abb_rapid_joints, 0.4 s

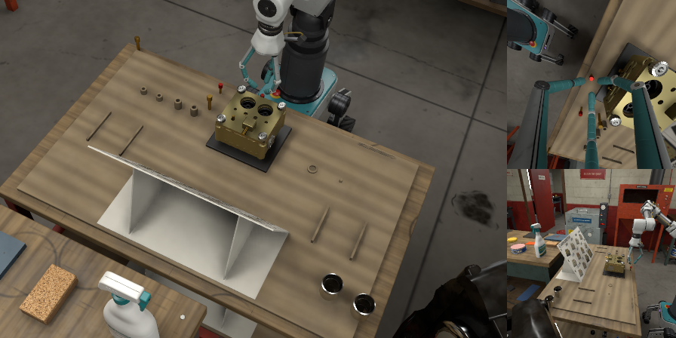R joints 140 16 -99 116 120 -77 93, 489 78 91, 0 -1 -100, 100 2 0, 28, tips 0 -21 200, 18 10 199, -18 11 199. Torso joints 154. Base. Camera 1451 535 1250, -51 -24 -83, -51 86 7
MoveAbsJ [140.1,15.5,-99.2,116.5,120.1,-77.4,93.4], vmax, fine, tool0;
g_MoveTo 28.1;
Set_thumb [0.0,-20.6,199.7];
Set_index [17.5,10.2,199.3];
Set_middle [-17.6,10.6,198.8];
Set_torso [154.4];
Set_base [0.0,0.0,0.0];

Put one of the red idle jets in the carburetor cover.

MoveAbsJ [137.8,15.6,-100.2,118.3,117.1,-75.9,91.0], vmax, fine, tool0;
g_MoveTo 29.8;
Set_thumb [0.0,-20.9,199.7];
Set_index [18.2,10.5,199.4];
Set_middle [-18.3,11.2,199.0];
